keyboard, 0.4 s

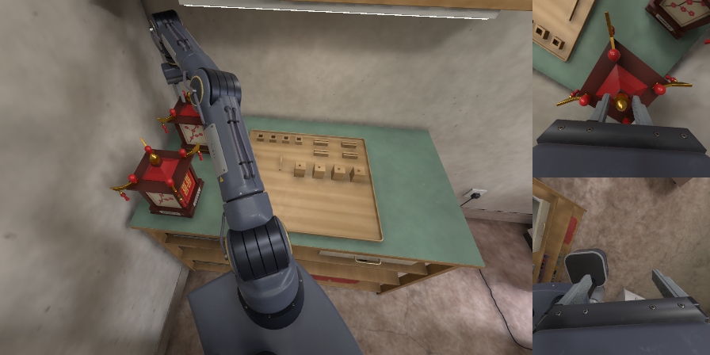R 545 375 -307, 0 100 0, 47 0 -88, 110. L -272 495 700, 0 100 0, -92 0 -40, 40. Base. Head 62 55. Camera 723, 0 82 57, 100 0 0

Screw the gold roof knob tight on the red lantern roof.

L> x6
